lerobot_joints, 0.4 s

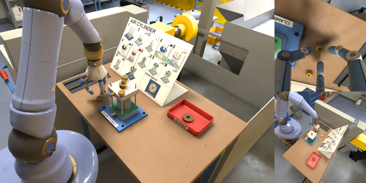R joints -20 22 12 115 -7 43 -39, 410 205 49, 0 0 -100, 26 97 0, 42, tips 0 -29 146, 25 15 146, -25 15 147. Torso joints 503. Base. Camera 1 -407 646, 57 52 -64, 69 -72 3
{"j1.pos": -19.8, "j2.pos": 22.2, "j3.pos": 12.5, "j4.pos": 115.3, "j5.pos": -6.9, "j6.pos": 43.4, "j7.pos": -38.7, "grip.pos": 29, "thumb_x.pos": 0.0, "thumb_y.pos": -28.6, "thumb_z.pos": 146.1, "index_x.pos": 24.7, "index_y.pos": 14.9, "index_z.pos": 146.5, "middle_x.pos": -25.0, "middle_y.pos": 14.6, "middle_z.pos": 146.7, "t1.pos": 503.0, "forward.pos": 0.0, "left.pos": 0.0, "turn_left.pos": 0.0}

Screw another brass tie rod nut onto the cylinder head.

{"j1.pos": -19.9, "j2.pos": 22.9, "j3.pos": 12.3, "j4.pos": 115.9, "j5.pos": -7.1, "j6.pos": 42.1, "j7.pos": -38.5, "grip.pos": 29, "thumb_x.pos": 0.0, "thumb_y.pos": -28.2, "thumb_z.pos": 146.0, "index_x.pos": 24.5, "index_y.pos": 14.7, "index_z.pos": 145.9, "middle_x.pos": -25.1, "middle_y.pos": 14.4, "middle_z.pos": 146.1, "t1.pos": 503.0, "forward.pos": 0.0, "left.pos": 0.0, "turn_left.pos": 0.0}
